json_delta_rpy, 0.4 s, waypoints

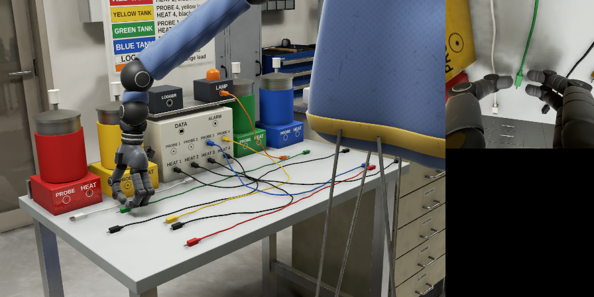R 809 38 19, 3 17 -98, -100 4 -2, 22, tips 0 -23 159, 15 22 160, -15 22 160. Base. Camera -270 896 575, 62 -73 -28, -77 -64 -3

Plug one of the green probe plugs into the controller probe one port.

{"arm": {"position": {"x": -0.3, "y": 0.3, "z": -12.5}, "rotation": {"roll": 0.2, "pitch": -0.1, "yaw": 0.7}, "index": {"index_x": 0.0, "index_y": 0.1, "index_z": -0.1}, "middle": {"middle_x": 0.0, "middle_y": 0.1, "middle_z": -0.1}}, "base": {"forward": 0.4, "left": 0.5, "turn_left": 0.0}}
